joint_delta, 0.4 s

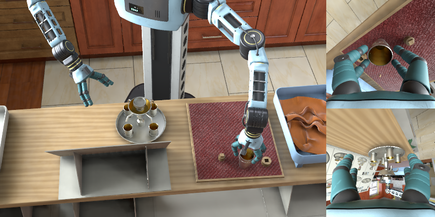R joints -66 131 41 114 140 -18 -150, 454 -78 111, 16 69 -71, -97 22 0, 112, tips 19 -66 131, 19 66 131, -19 66 131, -19 -66 131. L joints 86 63 -98 51 -84 79 -111, 506 564 89, 1 0 -100, -14 -99 0, 53, tips 19 35 131, 19 -35 131, -19 -34 131, -19 35 131. Torso joints 668. Base. Camera 1494 602 1525, -58 -22 -78, -36 93 0

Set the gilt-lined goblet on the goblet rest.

Rt500500500i500500500m500500500r500500500 L493494500490503496495501t500500500i500500499m500499500r500501499 B500500500
